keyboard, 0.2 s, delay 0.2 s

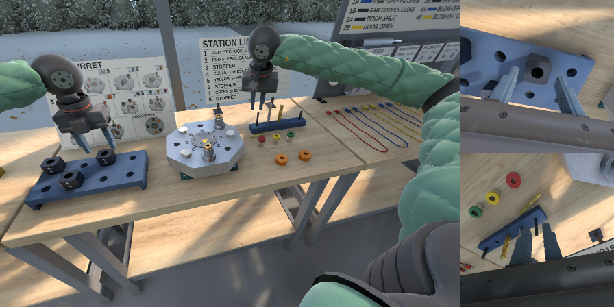R 96 314 624, 2 97 22, -99 0 11, 18. L -388 355 439, 0 100 0, 96 0 26, 58. Base. Camera 458, 0 66 76, 100 0 0

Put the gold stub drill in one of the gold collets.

R> a2 f11 w1 i1 e17 l1
